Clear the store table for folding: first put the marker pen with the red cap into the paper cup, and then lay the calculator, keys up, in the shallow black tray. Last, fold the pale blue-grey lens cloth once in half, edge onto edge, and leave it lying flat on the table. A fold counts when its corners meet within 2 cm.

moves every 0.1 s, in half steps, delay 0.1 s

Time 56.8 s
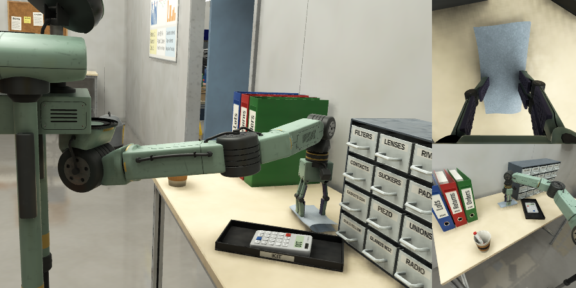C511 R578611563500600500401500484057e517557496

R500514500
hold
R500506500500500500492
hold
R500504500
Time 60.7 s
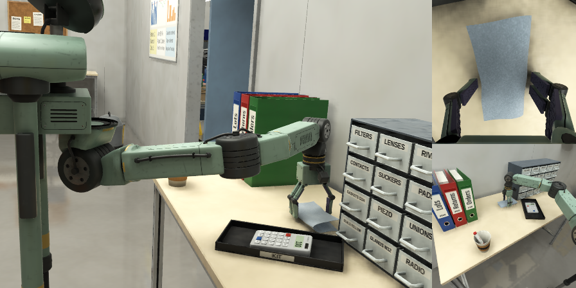C511 R578613564505600500402505482091e517557494

R496500499500500500500
R491496499500500500481
R488494496
R488496496500500500490
R487498498500500500490
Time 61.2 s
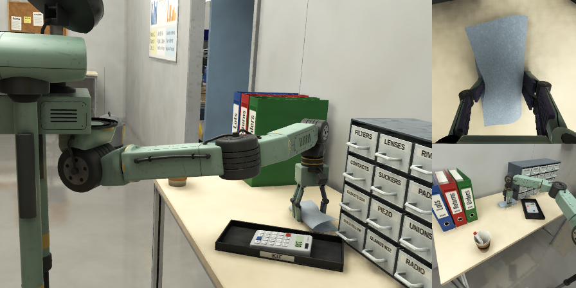C511 R576613563506600501402506482069e516557492

R488498499500500500490
R488498496500500500490
R490498498502500501490
R493498500
hold
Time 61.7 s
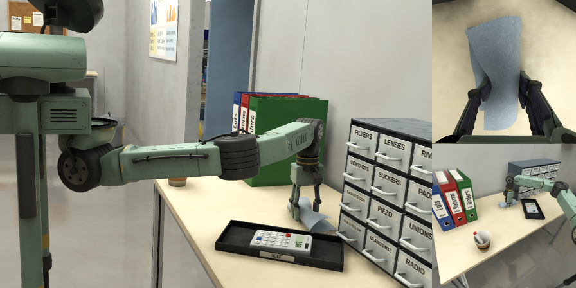C511 R573612563506600501402506482046e515556489

hold
hold
R496500499500500500490
R491500499500500500490e499506492
R492500497500500500490
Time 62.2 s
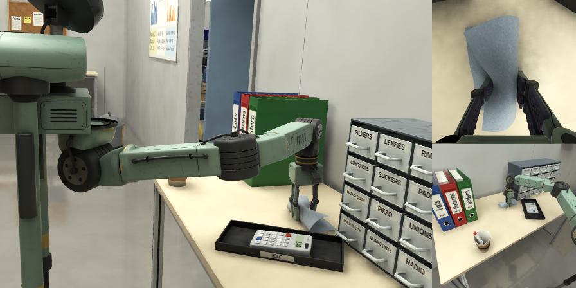C511 R572612562506600501402506482036e515557488

R494500498500500500494
R496500499
R499500502500500500512
R506500502
R510502502499500502524
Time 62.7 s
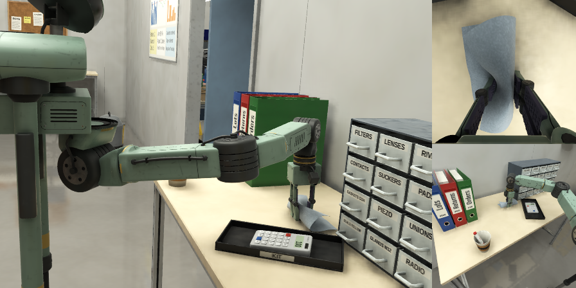C511 R571612562506600501402506482038e515557488

R513502502
R515502503500500500522
R515502503
R515502503498500499518
R515502503
